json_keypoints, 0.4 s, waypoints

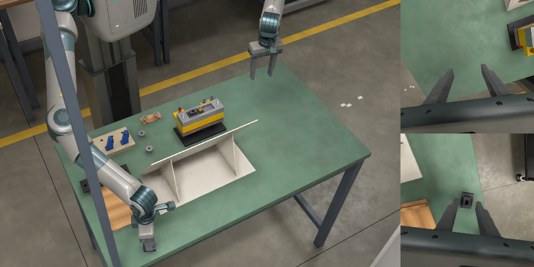R 734 -402 51, 1 0 -100, 82 -57 0, 42. L 490 374 187, 0 0 -100, -41 -91 1, 68. Base. Camera 1385 -773 1506, -47 43 -77, 66 76 2
{"right": {"points": [732.7, -401.9, 171.3, 708.1, -384.0, 51.1, 759.1, -419.1, 51.4]}, "left": {"points": [490.3, 374.3, 307.3, 471.8, 333.6, 187.6, 507.6, 414.0, 187.0]}, "base": [0.0, 0.0, 0.000]}

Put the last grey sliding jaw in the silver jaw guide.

{"right": {"points": [733.1, -400.9, 149.4, 708.6, -383.0, 29.2, 759.5, -418.1, 29.5]}, "left": {"points": [489.2, 374.5, 307.3, 471.4, 334.0, 187.4, 507.9, 414.1, 187.2]}, "base": [0.1, 0.2, 0.001]}
